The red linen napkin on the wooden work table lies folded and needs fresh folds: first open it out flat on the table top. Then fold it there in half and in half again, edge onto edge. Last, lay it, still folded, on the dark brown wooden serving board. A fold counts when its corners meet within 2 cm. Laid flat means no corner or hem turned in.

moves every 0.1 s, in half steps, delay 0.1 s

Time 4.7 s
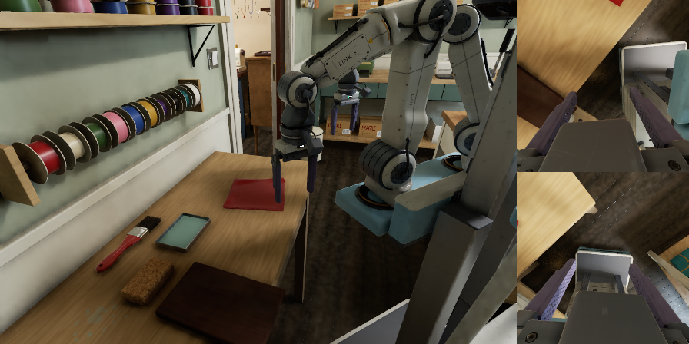C529 R577595495500600500590500544080e637508461 L519595389500600500590500543080e584502407

hold
hold
hold
R509520511500486500493 L489510528500506500495
R519538521500472500485 L478522560500514500488
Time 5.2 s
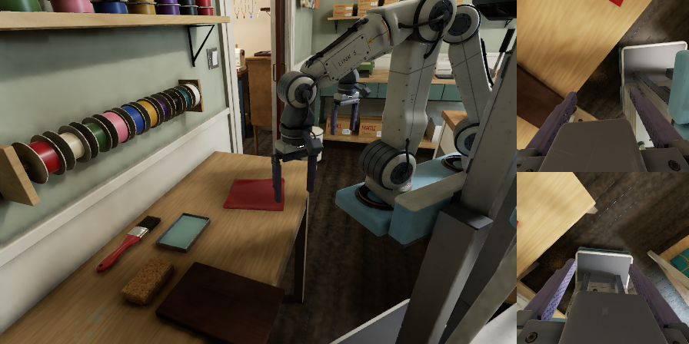C529 R577596495500600500590500544080e637508461 L519595389500600500590500543080e584502407

R527554529500462500500 L467532588500522500500
R529556531500458500492 L462536602500524500494
R530558532500456500500 L459538611500526500500
R530558532500456500493 L458542615501528501493
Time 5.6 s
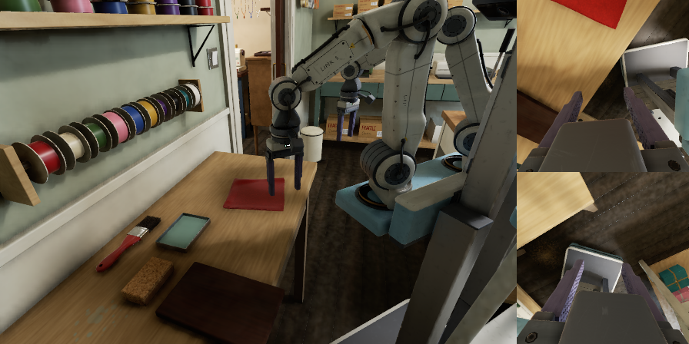C529 R581605500500600500577500563057e636508464 L513601404500600499595500531062e579502406

R529556531500458500500 L458544612501528501500
R526552528500462500500 L458544612501528501494
R517536520500474500500 L458546612503526500500
L458548612503526500494
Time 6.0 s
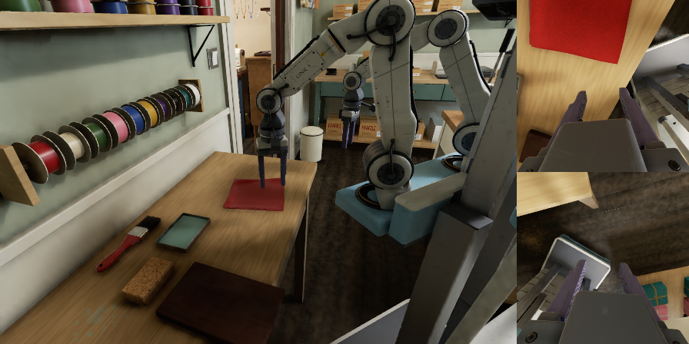C529 R586615506500600499558500581050e635510469 L505609427500600499599500513049e563504411

L458550610503526500500
L457552608501526501495
L461550601501526501500
R500500500 L465544591501522501500
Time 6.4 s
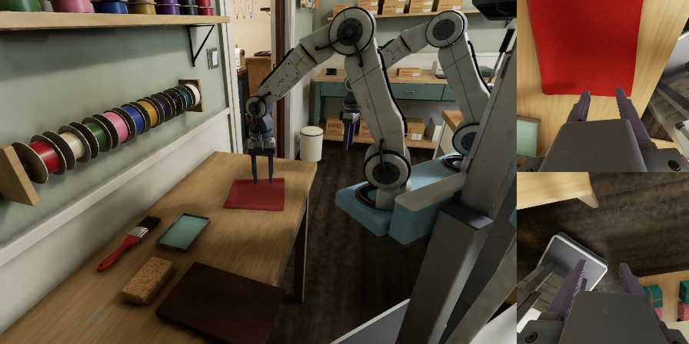C529 R587616506500600500557500582050e635510469 L499617444500600499600500499038e553507418

L476532565501516501500
L485520541
L493510518
hold
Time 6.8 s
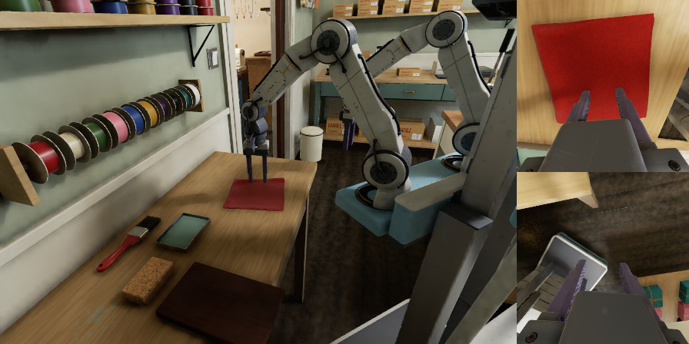C529 R587616506500600500557500582050e635511469 L495623455500600499599500490038e545512426

hold
hold
L497526500
L494550500
L494566500
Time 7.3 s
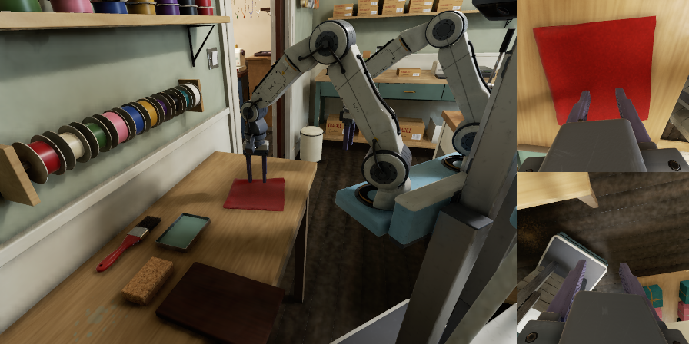C529 R587616506500600500557500582050e634511469 L495624455499600500599500490038e544513427

L497560500500502500500
L499550499
L500538500
L500522500
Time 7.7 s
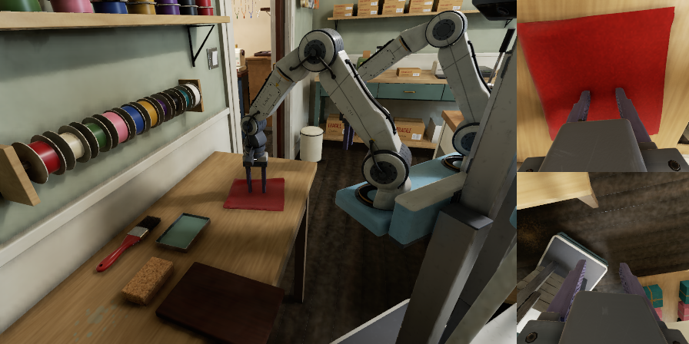C529 R587616506500600500557500582050e635511469 L494635455500600500599500489038e538518430

L500516500
hold
hold
L503510506500486500539
L507506513500474500500
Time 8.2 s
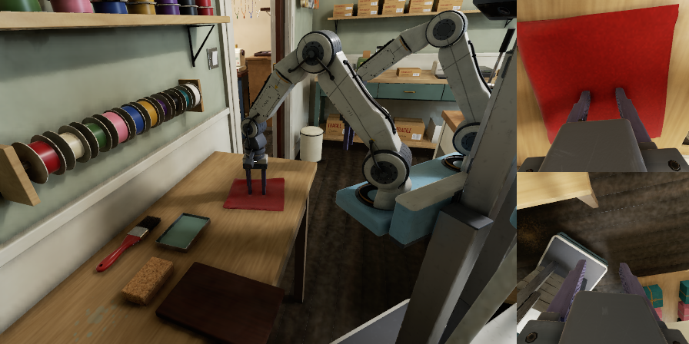C529 R587616506500600500557500582050e634511469 L494636455500600500599500489038e537518431

L512504522500464500500
L516504527500458500500
L516504529500456500500
L516504532500456500500
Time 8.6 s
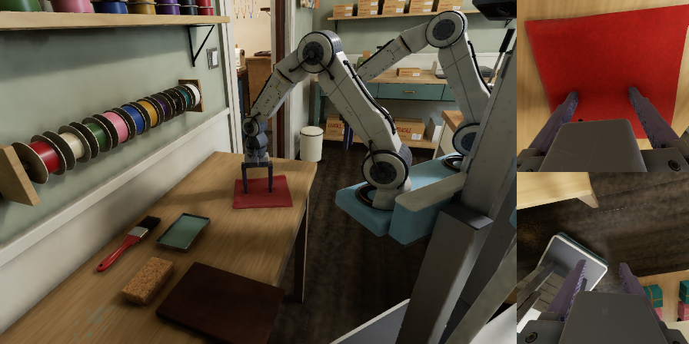C529 R587616506500600500557500582050e634511469 L496636459500600500599500511076e538518433

L516504532500456500500
L516504532500456500500
L517504531500454500500
L517504531500454500500
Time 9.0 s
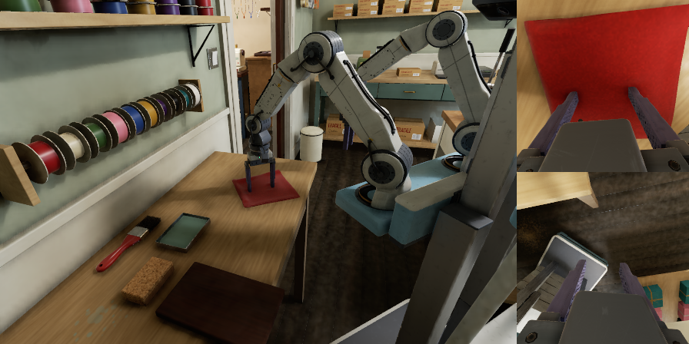C529 R587616506500600500557500582050e635511469 L498636464500600500594500534076e539519435

L517504531500456500500
L516504532500456500500
L516504532500456500500
L516504532500456500500
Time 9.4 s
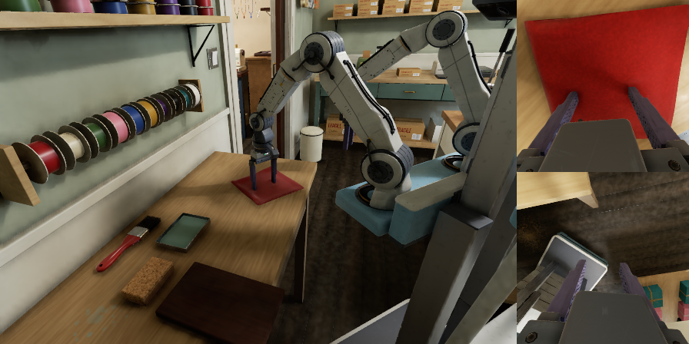C529 R587616506500600500557500582050e635511469 L501636470500600500580500560076e541519438

L516504532500456500500
L517504531500456500500
L517504531500454500500
L517504531500454500500
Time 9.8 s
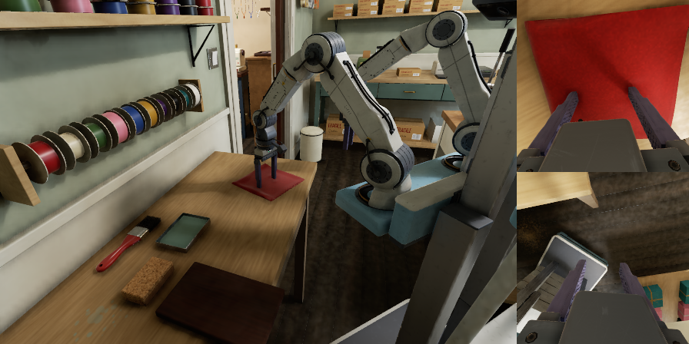C529 R587616506500600500557500582050e634511469 L504636475500600500564500577076e542520440

L516504532500456500500
L517500531500458500500
L523478525500470500500
L531454519500484500490
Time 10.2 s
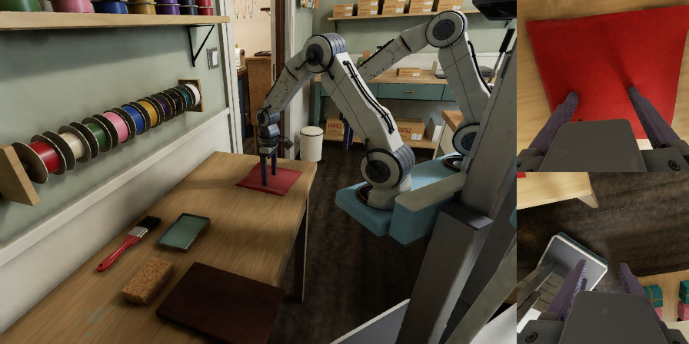C529 R587616506500600500557500582050e634511469 L507635481500600500539500592077e544520443

L558442523500496500490
L587450528500500500469
L601470534
L598486531
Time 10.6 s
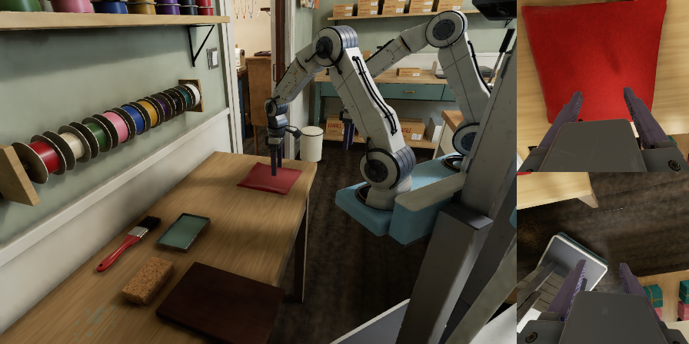C529 R587616506500600500557500582050e635511469 L518627485500600500535500594037e554514441

L573496523
L546500516
L521500507
hold
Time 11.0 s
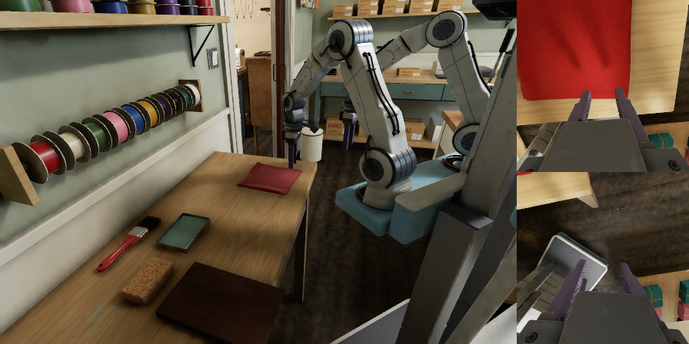C529 R587616506500600500557500582050e634511469 L530626489499600500535500594036e559513442

hold
L500500500
hold
L501504501
L509524503501508499500
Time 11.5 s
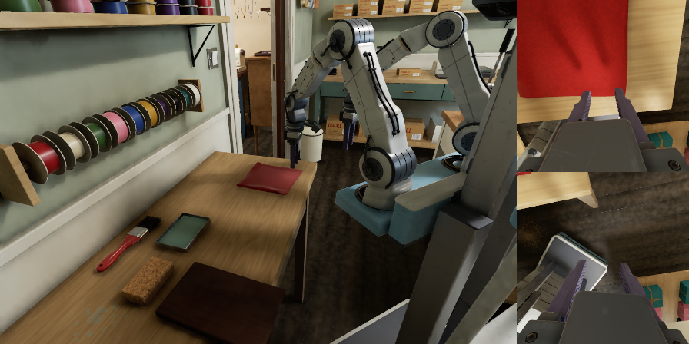C529 R587616506500600500557500582050e635511469 L531626489500600500535500594036e559513442

L517546505501516499500
L516554504500516500500
L510546504
L504528501
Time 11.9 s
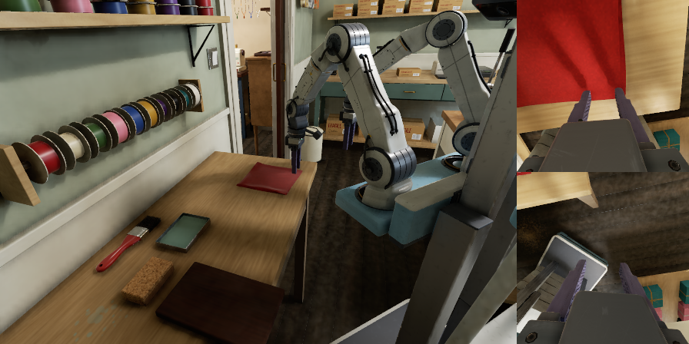C529 R587616506500600500557500582050e635511469 L533633490500600500542500591036e558515445

L501514499500500500489
L500504497
L499502496500500500490
L499502496500500500490
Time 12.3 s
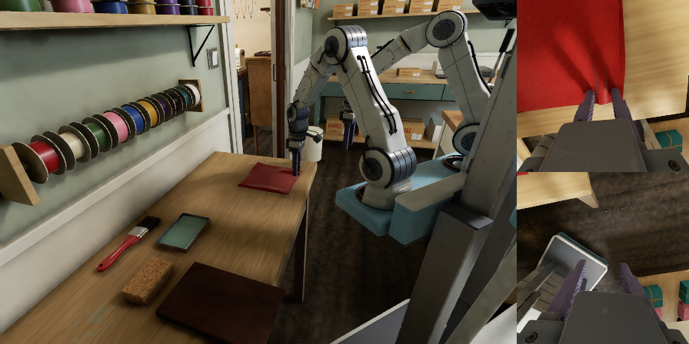C529 R587616506500600500557500582050e635510469 L533635490500600500543500590019e557517447

L499502496500500500491
L499502496
L499502496500500500497
hold
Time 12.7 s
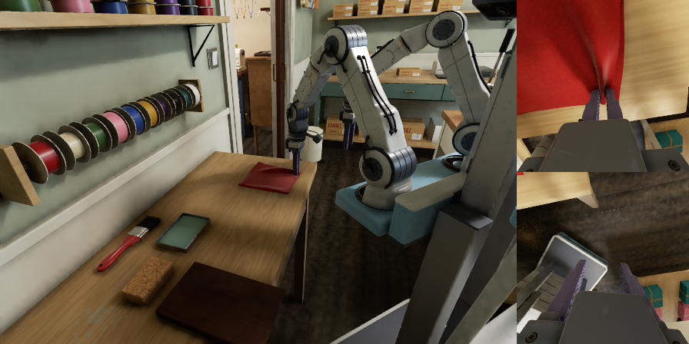C529 R587616506500600500557500582050e635511469 L533635489500600500543500590006e557516447

hold
L500502497
hold
L500502497499500499490
hold
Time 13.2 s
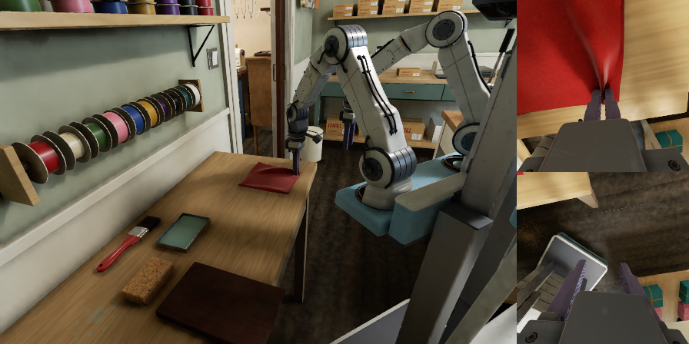C529 R587616506500600500557500582050e634511469 L533635489500600501543500590004e557516447

hold
L500494494500500500500
L496480487
L493468482
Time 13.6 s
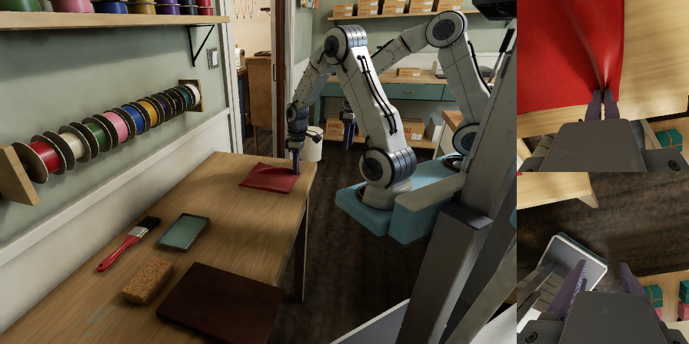C529 R587616506500600500557500582050e634511469 L533634488500600500543500590004e557516446

L490460479
L491466483
L496478490
hold
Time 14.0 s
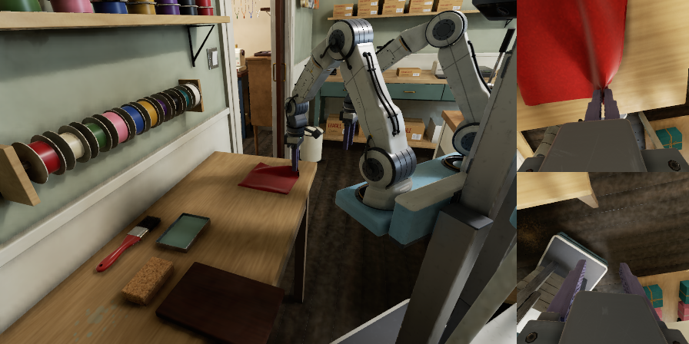C529 R587616506500600500557500582050e634511469 L531629485500600501543499590004e558513442

hold
hold
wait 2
L506508514
L513514527
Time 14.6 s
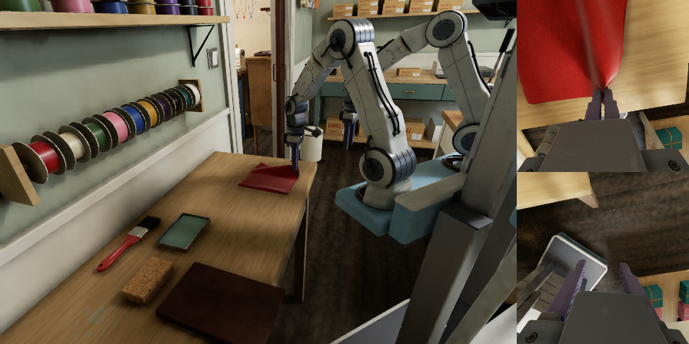C529 R587616506500600500557500582050e635511469 L531628486500600500543500590004e559513441

L513522529
L510524521
L503526508
L500526500500500500515
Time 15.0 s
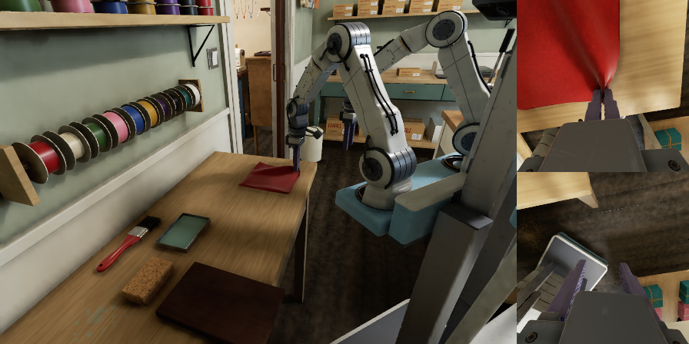C529 R587616506500600500557500582050e635511469 L533632490500600500543500590004e558515446

L499518496500500500510
hold
L500502500500500500494
hold
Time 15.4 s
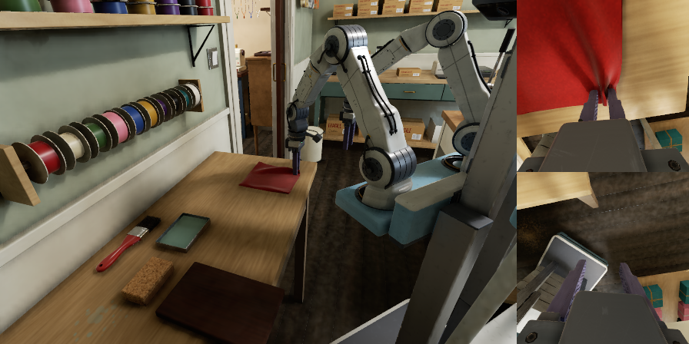C529 R587616506500600500557500582050e634511469 L533635489500600500543500590012e557516447

hold
L500500500500500500513
L500498500
L500496500500500500513
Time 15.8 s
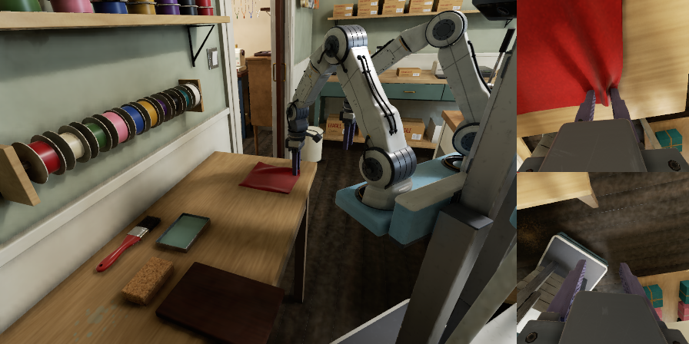C529 R587616506500600500557500582050e634511469 L533635489500600500543500590025e557516447

L500492500
L500492500
hold
hold
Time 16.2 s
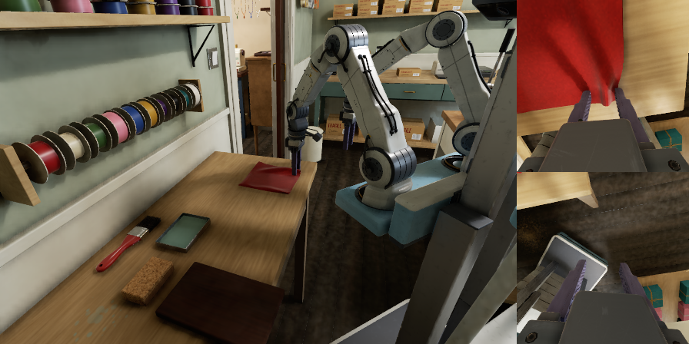C529 R587616506500600500557500582050e634511469 L533634489500600500543500590036e557516446

hold
L506494500500500500492
L510492501500500500484
L510492501
hold
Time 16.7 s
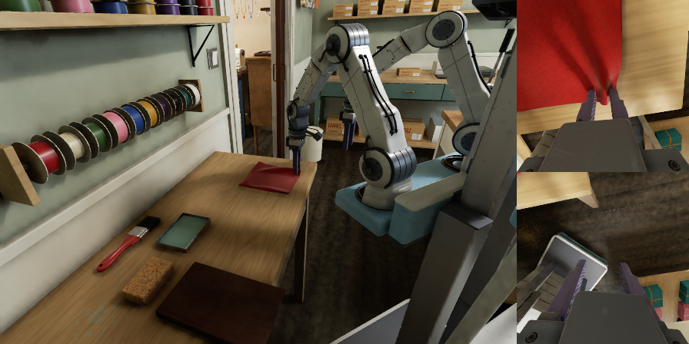C529 R587616506500600500557500582050e634511469 L534633489500600500543500590020e558515446

hold
hold
L500500500500500500492
hold
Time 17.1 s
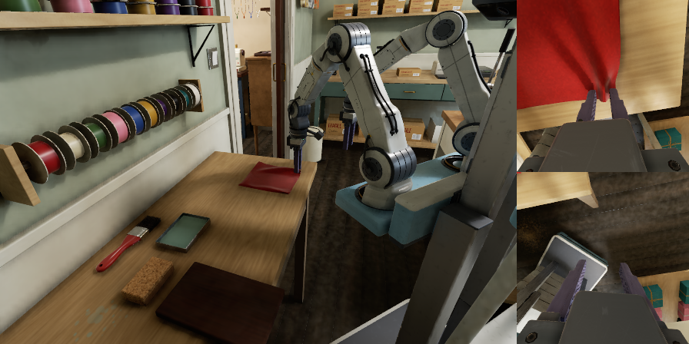C529 R587616506500600500557500582050e634511469 L534632489500600500543500590012e559515446

hold
hold
L500500500500500500494
L500500500500500500494
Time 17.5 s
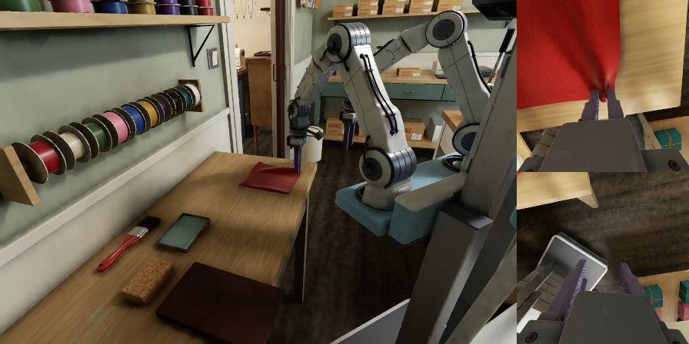C529 R587616506500600500557500582050e634511469 L534632489500600500543500590003e558515446

L500500500500500500505
hold
L500500500500500500495
hold
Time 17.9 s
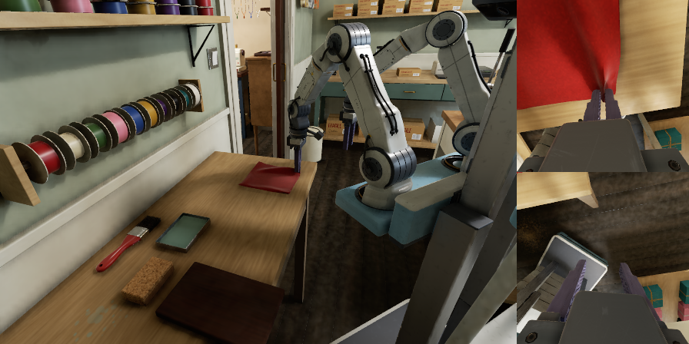C529 R587616506500600500557500582050e634511469 L534632489500600500543500590005e558515446

hold
hold
L500492497
L500482494
L497472492
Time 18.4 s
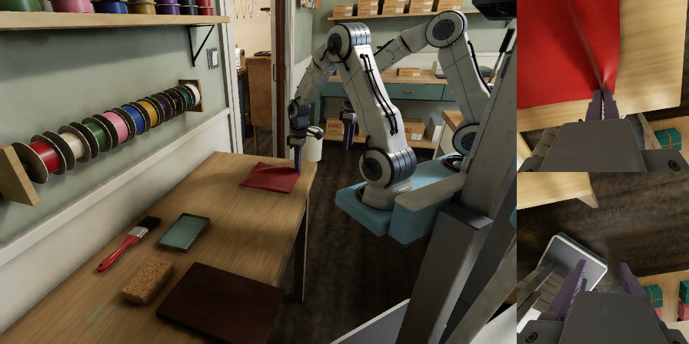C529 R587616506500600500557500582050e634511469 L534632489500600500543500590003e559515445

L496468490
L496472490
hold
hold
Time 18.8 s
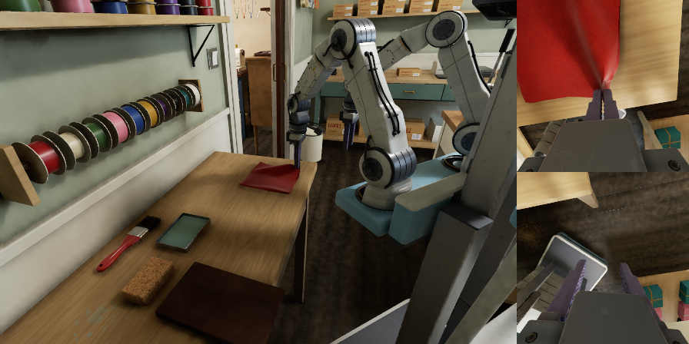C529 R587616506500600500557500582050e634511469 L534627488500600500543500590003e560513442

L500498500
hold
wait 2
L503500503515500493500
L503500506529500487500
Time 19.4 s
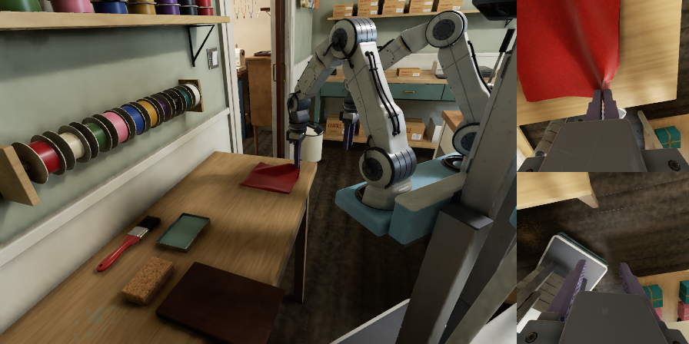C529 R587616506500600500557500582050e634511469 L534626488501600500543499590003e560512441

L503500506539500482500
L503498508541500481500
L503498508541500481500
L503498508542500482500
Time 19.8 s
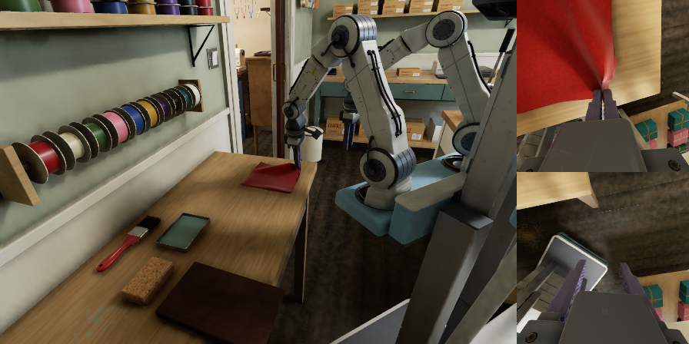C529 R587616506500600500557500582050e635511469 L534626489512597523541475587003e558511436

L503498508542500482500
L502500507542500482500
L499506504535500484500
L497514500527500490500
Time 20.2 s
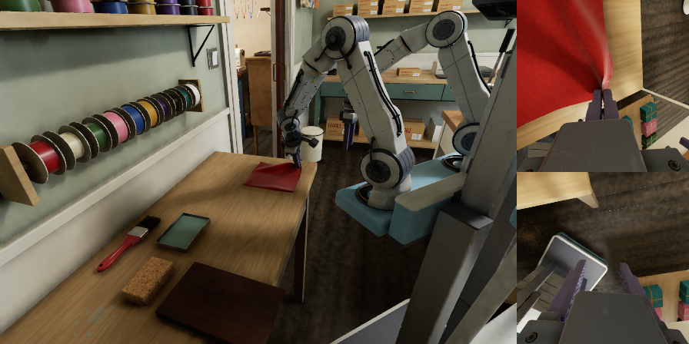C529 R587616506500600500557500582050e635511469 L535627490523585548536447577003e551512432

L496522496515500496500
L496528493
L496528490494500503500
L497524492485500507500
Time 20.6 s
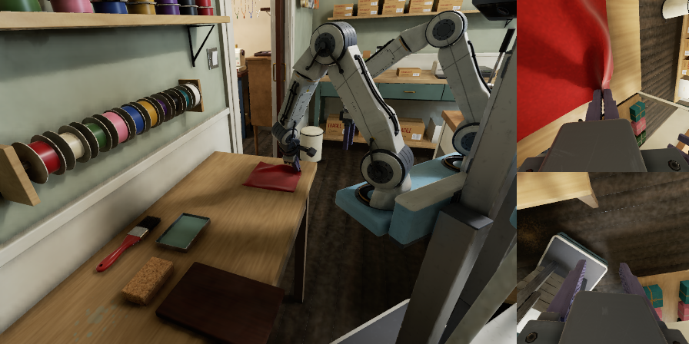C529 R587616506500600500557500582050e635511469 L534631489525581553535441573003e546514433

L500516494473500510500
L500510497465500516500
L499506499459500519500
L499504501458500520500
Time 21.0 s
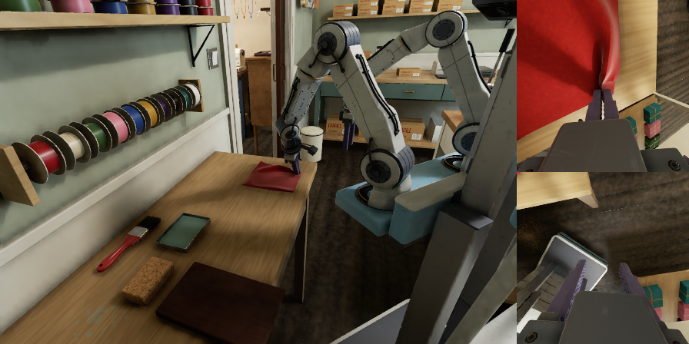C529 R587616506500600500557500582050e634511469 L534633488519590539538457582003e549514436

L499506501458500520500
L500506500459500519500
L499512499459500519500
L499514499462500519514
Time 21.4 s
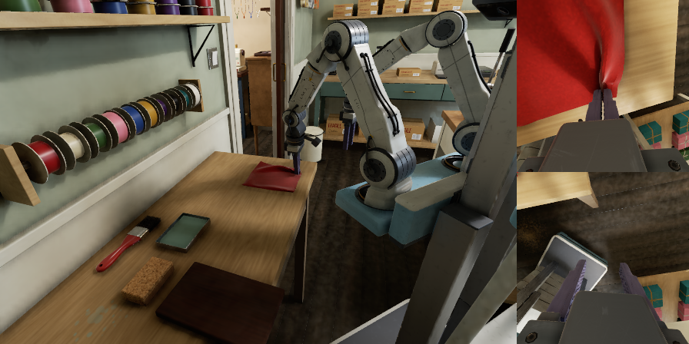C529 R587616506500600500557500582050e634511469 L534634488508599515542483589003e555513440

L499512501473500513507
L501510504486500506503
L504508504
hold
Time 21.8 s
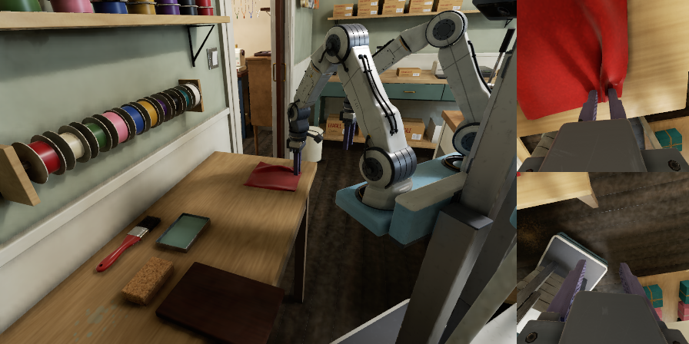C529 R587616506500600500557500582050e634510469 L534635489500600501543499590016e558516446

L504508504
hold
hold
hold
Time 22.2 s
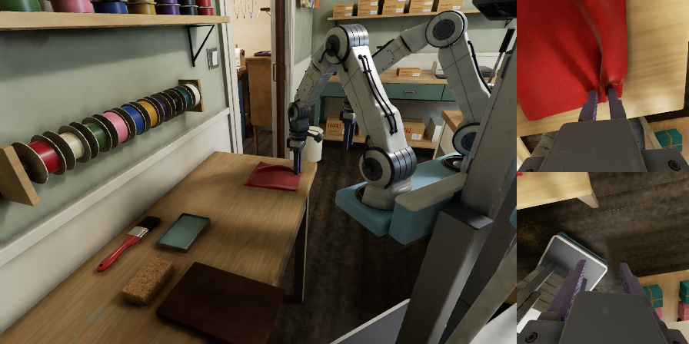C529 R587616506500600500557500582050e634511469 L534635490500600501543499590016e558516447

hold
L501500499499498499504
L501494499499498499517
L501492499
L501490499500500500513
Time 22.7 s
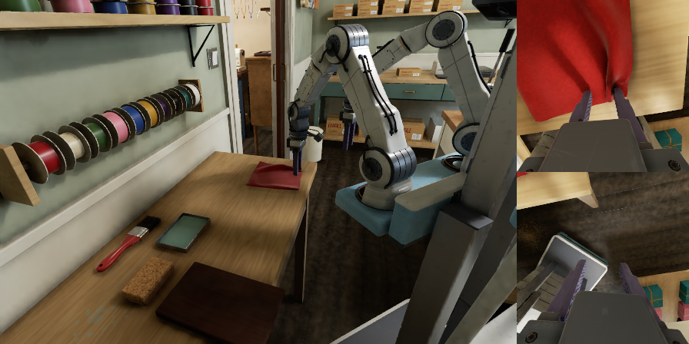C529 R587616506500600500557500582050e635511469 L534634490500600500543500590033e558516446

L501490499
L501492499
hold
L500498500
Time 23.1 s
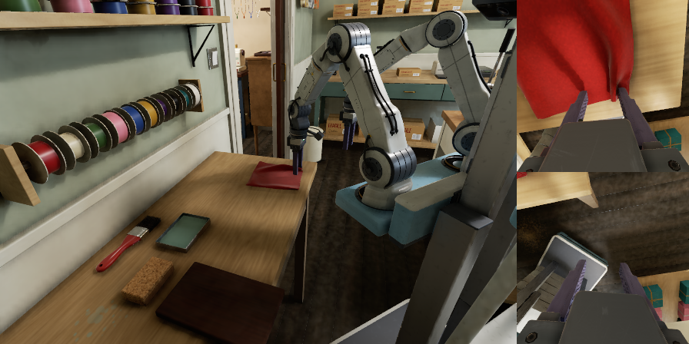C529 R587616506500600500557500582050e635511469 L534632489500600500543500590046e559515445

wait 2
L507504507496496501500
L512510514494494503500
L512518514494494503500
L506522508496496501506
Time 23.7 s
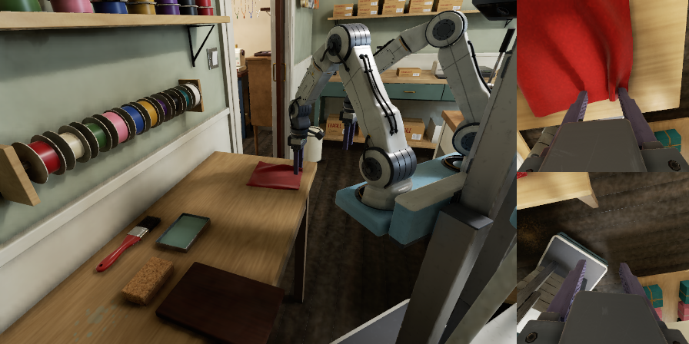C529 R587616506500600500557500582050e635511469 L535633490499600498541502591046e559516447

L503518506
L503508506500500500507
L503508506
L504506507500500500507
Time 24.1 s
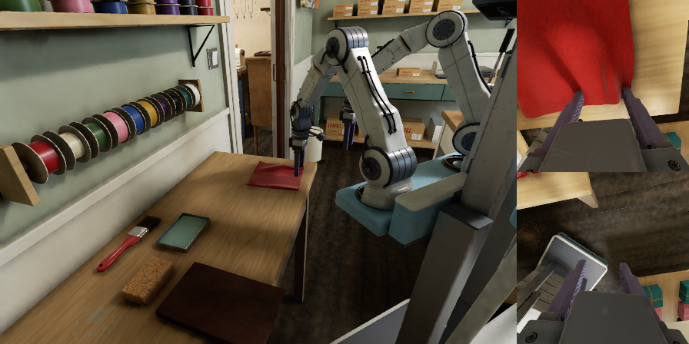C529 R587616506500600500557500582050e634510469 L536635492499600497539503592058e559517450

L503506508500500500500
L504506510500500500506
L504506507
L504506507
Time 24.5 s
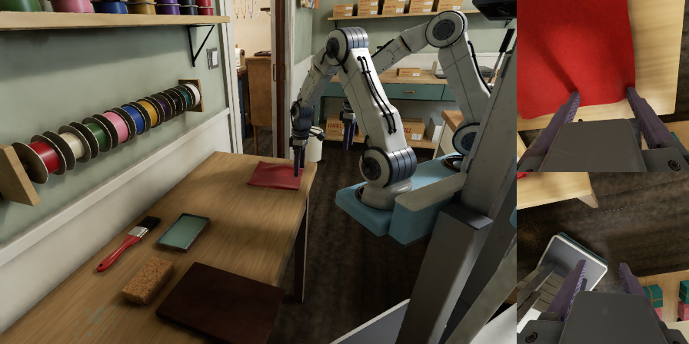C529 R587616506500600500557500582050e634511469 L537635494499600498539502592070e559518450

hold
L503502503
L501492501501500499500
L501478504504500499490
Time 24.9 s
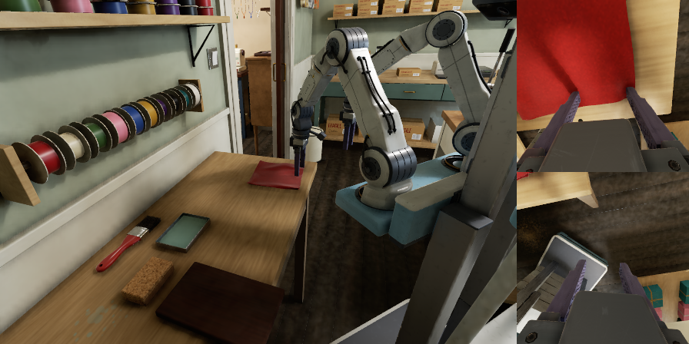C529 R587616506500600500557500582050e634511469 L537635494499600498539502592071e559518450

L500468517504500499490
L502468530501502499471
L501476531
L500486523
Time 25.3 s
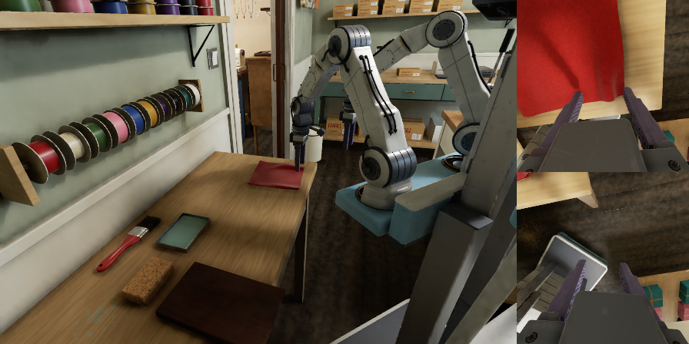C529 R587616506500600500557500582050e635511469 L537631498500600500540500592037e560517449

L499492513
hold
hold
hold
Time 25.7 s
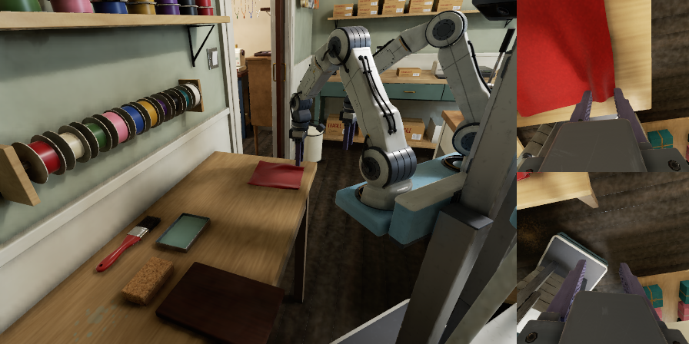C529 R587616506500600500557500582050e635511469 L537629500500600500540500592032e560517450

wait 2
L511510505499494501495
L520520511494492503500
L521526512494492503500
L514526508494494503500
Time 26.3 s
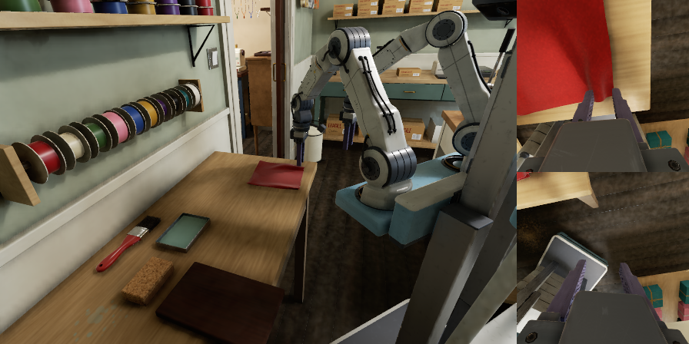C529 R587616506500600500557500582050e634511469 L539631501500600499538501593027e561518451

L509524506
L503524503497498500495
L499516499
L499508496500500500490
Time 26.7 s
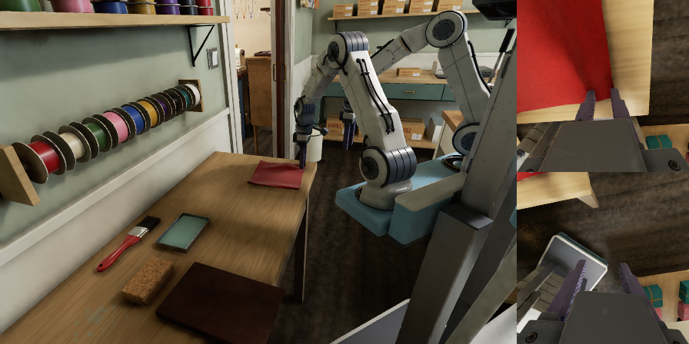C529 R587616506500600500557500582050e634510469 L541635502498600496535504594023e561521455

L499508496501500499490
L500508494501500499496
L498508493
L498508493500500500495
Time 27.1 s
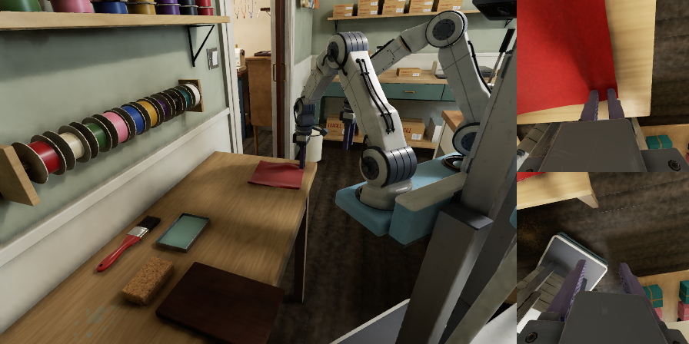C529 R587616506500600500557500582050e634511469 L541635502498600496535504594010e561520455

L498508493
hold
L498510493
hold
